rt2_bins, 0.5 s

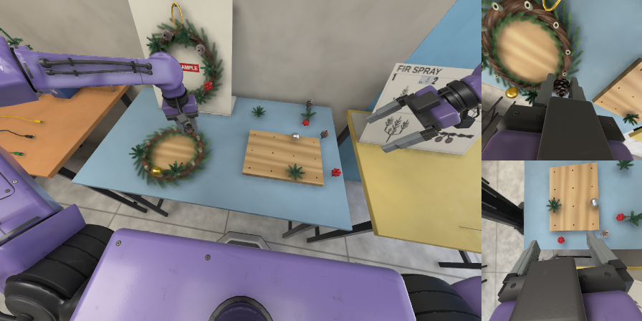R 458 -330 235, -7 57 -82, 99 11 0, 94. L 485 244 135, 1 -1 -100, 31 -95 1, 33. Base. Camera 117 9 572, 51 7 -86, 13 -99 0

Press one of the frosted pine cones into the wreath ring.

0 128 128 128 128 128 128 0 76 191 128 127 128 150 187 128 128 128
